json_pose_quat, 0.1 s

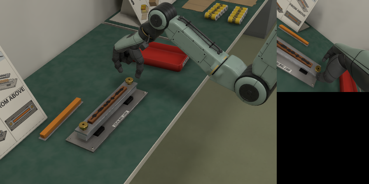R 618 145 957, 0 0 -100, 96 29 0, 32, tips 19 20 149, 19 90 150, 8 52 90, -14 49 80. Camera -262 871 1737, 60 -52 -61, -68 -74 -4
{"arm": {"position": [0.618, 0.145, 0.957], "rotation": [0.000, 0.597, 0.802, 0.000], "gripper": 0.032, "thumb": [0.019, 0.020, 0.149], "index": [0.019, 0.090, 0.150], "middle": [0.008, 0.052, 0.090], "ring": [-0.014, 0.049, 0.080]}}

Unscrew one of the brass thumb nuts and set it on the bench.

{"arm": {"position": [0.618, 0.145, 0.950], "gripper": 0.022, "thumb": [0.020, 0.028, 0.148], "index": [0.020, 0.082, 0.149], "middle": [0.008, 0.052, 0.086], "ring": [-0.014, 0.049, 0.076]}}
